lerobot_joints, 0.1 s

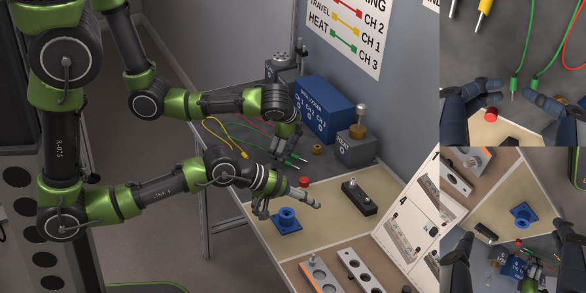R joints -11 -18 123 -11 -43 -142, 491 -128 111, 40 30 -87, -90 31 -31, 126, tips 0 -75 146, 12 74 147, -12 74 147. L joints -15 7 94 -35 -81 -118, 539 162 35, 0 0 -100, 67 74 0, 26, tips 0 22 130, 12 -21 131, -12 -21 131. Torso joints 708. Base. Camera 314 -1042 989, 2 80 -60, 100 -4 -2
{"right_j1.pos": -10.7, "right_j2.pos": -17.9, "right_j3.pos": 122.8, "right_j4.pos": -11.2, "right_j5.pos": -43.4, "right_j6.pos": -141.5, "right_grip.pos": 100, "right_thumb_x.pos": 0.0, "right_thumb_y.pos": -74.9, "right_thumb_z.pos": 145.6, "right_index_x.pos": 11.5, "right_index_y.pos": 73.6, "right_index_z.pos": 146.7, "right_middle_x.pos": -11.5, "right_middle_y.pos": 73.7, "right_middle_z.pos": 146.7, "left_j1.pos": -15.1, "left_j2.pos": 6.6, "left_j3.pos": 94.2, "left_j4.pos": -35.4, "left_j5.pos": -81.5, "left_j6.pos": -118.0, "left_grip.pos": 21, "left_thumb_x.pos": 0.0, "left_thumb_y.pos": 21.9, "left_thumb_z.pos": 129.7, "left_index_x.pos": 11.5, "left_index_y.pos": -21.1, "left_index_z.pos": 130.9, "left_middle_x.pos": -11.5, "left_middle_y.pos": -21.1, "left_middle_z.pos": 130.9, "t1.pos": 708.1, "forward.pos": 0.0, "left.pos": 0.0, "turn_left.pos": 0.0}

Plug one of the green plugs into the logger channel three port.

{"right_j1.pos": -10.7, "right_j2.pos": -17.9, "right_j3.pos": 122.8, "right_j4.pos": -11.2, "right_j5.pos": -43.4, "right_j6.pos": -141.5, "right_grip.pos": 100, "right_thumb_x.pos": 0.0, "right_thumb_y.pos": -74.8, "right_thumb_z.pos": 145.6, "right_index_x.pos": 11.5, "right_index_y.pos": 73.6, "right_index_z.pos": 146.7, "right_middle_x.pos": -11.5, "right_middle_y.pos": 73.6, "right_middle_z.pos": 146.8, "left_j1.pos": -14.8, "left_j2.pos": 6.4, "left_j3.pos": 90.9, "left_j4.pos": -35.2, "left_j5.pos": -78.3, "left_j6.pos": -116.6, "left_grip.pos": 21, "left_thumb_x.pos": 0.0, "left_thumb_y.pos": 22.5, "left_thumb_z.pos": 129.2, "left_index_x.pos": 11.5, "left_index_y.pos": -21.5, "left_index_z.pos": 131.1, "left_middle_x.pos": -11.5, "left_middle_y.pos": -21.5, "left_middle_z.pos": 131.1, "t1.pos": 708.1, "forward.pos": 0.0, "left.pos": -0.1, "turn_left.pos": 0.0}
